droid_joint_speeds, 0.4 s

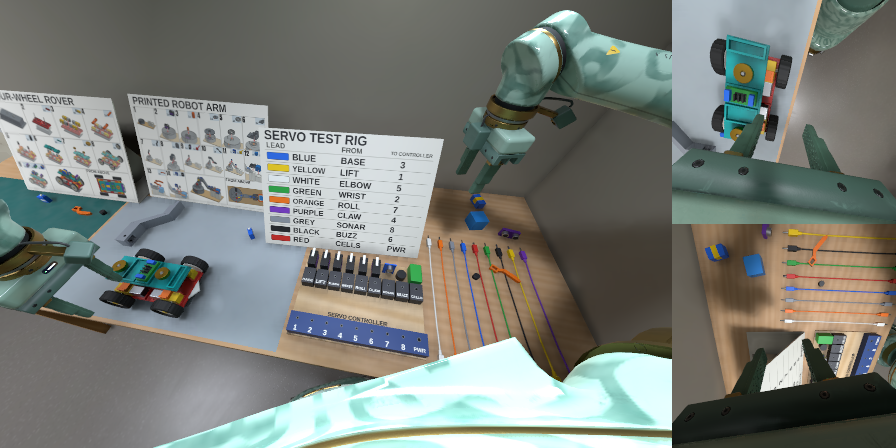R joints 113 72 -100 110 -121 115 98, 421 -375 228, -1 0 -100, -99 14 1, 50. L joints 120 75 -123 121 -118 93 -97, 381 359 144, 0 0 -100, -91 41 0, 55. Torso joints 355. Base. Camera 133 -18 535, 60 -15 -78, -24 -97 0

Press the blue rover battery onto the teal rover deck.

[-0.30, -0.01, -0.06, -0.79, 0.06, -0.40, -0.58, 0.54, 0.00, 0.00, 0.00, 0.00, 0.00, 0.00, 0.00, 0.50, 0.000, 0.000, 0.000, 0.000]
